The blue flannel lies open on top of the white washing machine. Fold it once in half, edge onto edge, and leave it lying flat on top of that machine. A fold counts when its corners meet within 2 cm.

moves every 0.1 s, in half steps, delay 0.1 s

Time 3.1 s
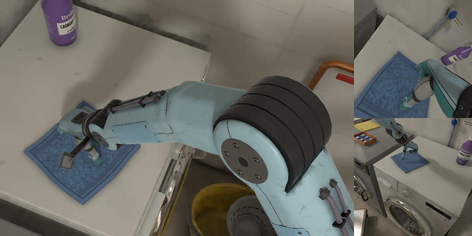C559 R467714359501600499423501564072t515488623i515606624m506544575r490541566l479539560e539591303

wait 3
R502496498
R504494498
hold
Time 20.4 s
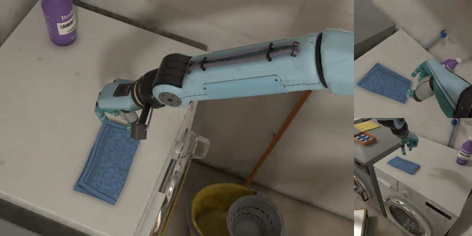C559 R491688361500600501406499535023t515520624i515573626m506543574r490541566l479539560e590586321

R560474498
R538484497
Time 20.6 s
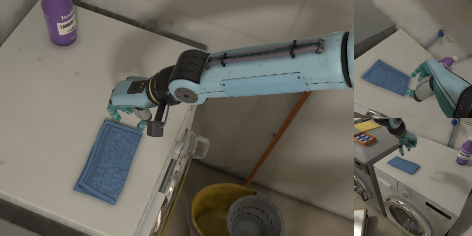C559 R497685361499600501406499535023t515520624i515573626m506543574r490541566l479539560e597584320

hold
hold
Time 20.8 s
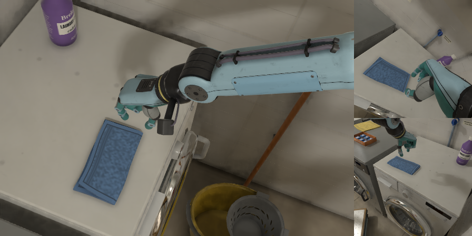C559 R501684361500600501406499535023t515520624i515573626m506543574r490541566l479539560e601583319

hold
hold
hold
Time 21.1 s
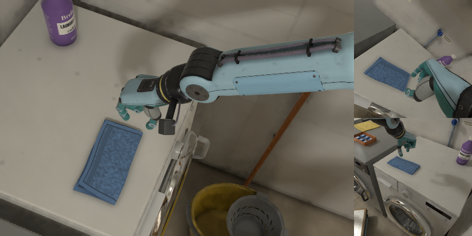C559 R501684361500600500406500535023t515520624i515573626m506543574r490541566l479539560e602583319

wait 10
R498498496
hold
hold
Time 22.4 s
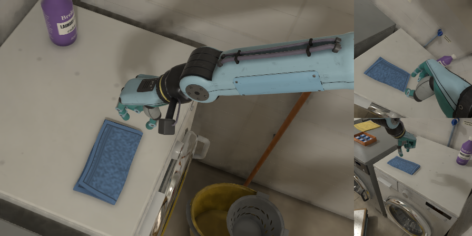C559 R501684361500600500406500535023t515520624i515573626m506543574r490541566l479539560e602583319

hold
hold
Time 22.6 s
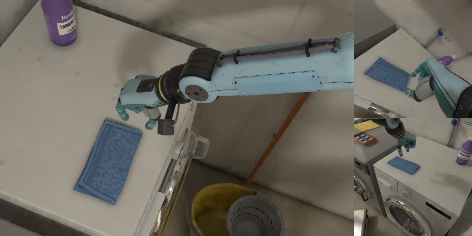C559 R500684360500600500406500535023t515520624i515573626m506543574r490541566l479539560e601583319

done
